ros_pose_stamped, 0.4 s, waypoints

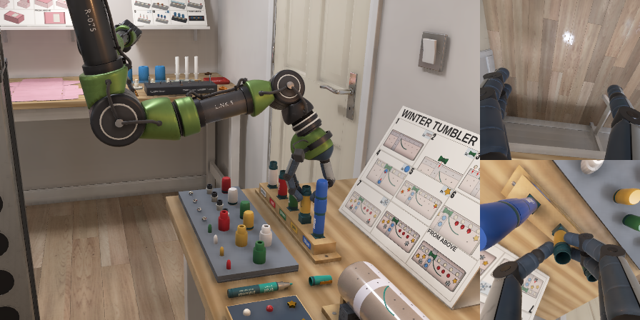R 532 -286 87, -1 3 -100, -72 69 3, 12, tips 0 -15 144, 12 14 146, -12 15 146. L 253 741 118, 0 0 -100, -100 0 0, 126, tips 0 75 145, 12 -74 147, -12 -74 147. Base. Camera 22 -1178 519, 34 88 -33, 93 -36 2
right_pose: {position: {x: 0.5322, y: -0.2861, z: 0.0866}, orientation: {x: -0.393, y: 0.920, z: 0.016, w: 0.002}}
right_gripper: {position: 0.0125}
right_thumb: {thumb_x: 0.0000, thumb_y: -0.0150, thumb_z: 0.1444}
right_index: {index_x: 0.0115, index_y: 0.0136, index_z: 0.1458}
right_middle: {middle_x: -0.0115, middle_y: 0.0155, middle_z: 0.1457}
left_pose: {position: {x: 0.2533, y: 0.7409, z: 0.1181}, orientation: {x: 0.707, y: -0.707, z: 0.000, w: 0.001}}
left_gripper: {position: 0.1261}
left_thumb: {thumb_x: 0.0000, thumb_y: 0.0752, thumb_z: 0.1454}
left_index: {index_x: 0.0115, index_y: -0.0741, index_z: 0.1465}
left_middle: {middle_x: -0.0115, middle_y: -0.0741, middle_z: 0.1465}
base: {forward: 0.0000, left: 0.0000, turn_left: 0.000}

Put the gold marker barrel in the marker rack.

right_pose: {position: {x: 0.5332, y: -0.2856, z: 0.0762}, orientation: {x: -0.393, y: 0.920, z: 0.016, w: 0.002}}
right_gripper: {position: 0.0000}
right_thumb: {thumb_x: 0.0000, thumb_y: -0.0050, thumb_z: 0.1404}
right_index: {index_x: 0.0115, index_y: 0.0058, index_z: 0.1428}
right_middle: {middle_x: -0.0115, middle_y: 0.0057, middle_z: 0.1419}
left_pose: {position: {x: 0.2534, y: 0.7410, z: 0.1180}, orientation: {x: 0.707, y: -0.707, z: -0.001, w: 0.001}}
base: {forward: 0.0000, left: 0.0001, turn_left: 0.000}
